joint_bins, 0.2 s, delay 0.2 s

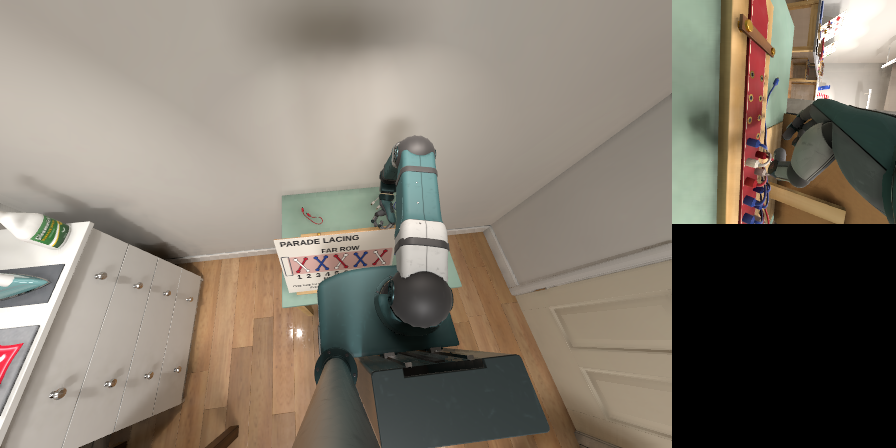R joints 12 80 74 81 122, 406 -52 74, -37 60 -71, -86 -51 1, 8, tips 18 30 107, 18 64 108, 6 43 74. Torso joints 833. Base. Head -6 63. Camera 3 167 965, 45 -4 -89, -10 -100 0

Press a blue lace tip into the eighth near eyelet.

142 114 163 92 174 23 128 128 128 128 128 128 128 128 128 128 128 128 128 128 128
